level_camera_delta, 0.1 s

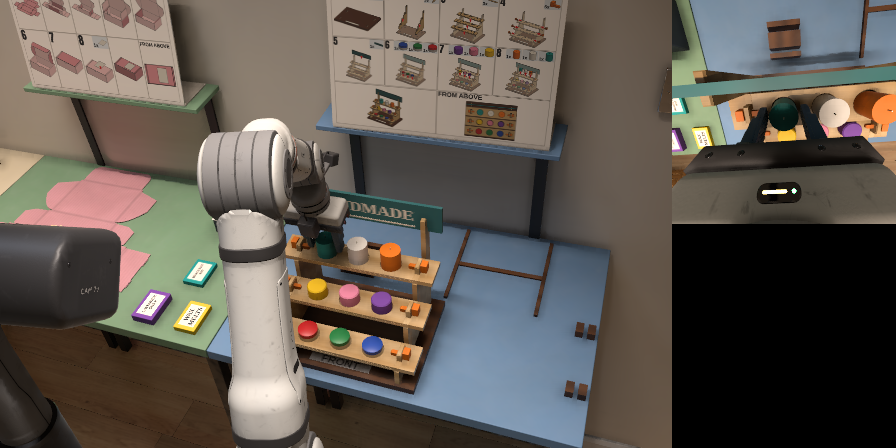R -115 905 981, 8 98 19, 93 0 -36, 47. Base. Camera 1090, -7 66 75, 99 11 0

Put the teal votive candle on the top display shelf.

R500496500 B500500500
